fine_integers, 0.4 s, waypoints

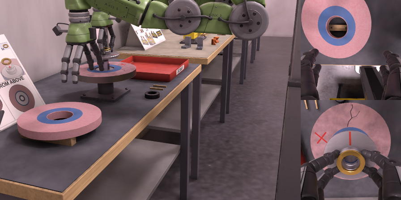R 618 -1 184, 0 0 -100, -1 100 0, 40, tips 19 -28 145, 18 28 145, -18 27 145, -18 -28 145. L 511 311 180, 0 0 -100, 0 -100 0, 126, tips 18 74 147, 18 -74 147, -18 -74 147, -18 74 147. Base. Camera -55 1180 439, 36 -88 -33, -93 -37 -2
61848,-63,18393,95,-31396,-10,4000,1891,-2837,14522,1842,2763,14521,-1842,2748,14521,-1842,-2847,14536,51134,31130,18030,31390,3,30,12610,1842,7401,14657,1842,-7407,14654,-1842,-7407,14654,-1842,7408,14653,0,0,0

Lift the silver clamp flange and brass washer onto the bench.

61780,-5,19634,82,-31398,-9,2507,1833,-67,13446,1942,-1137,12621,-1742,-1152,12621,-1742,1253,12636,51067,31142,18059,31384,3,49,12610,1842,7401,14657,1842,-7407,14654,-1842,-7408,14654,-1842,7409,14653,12,7,0
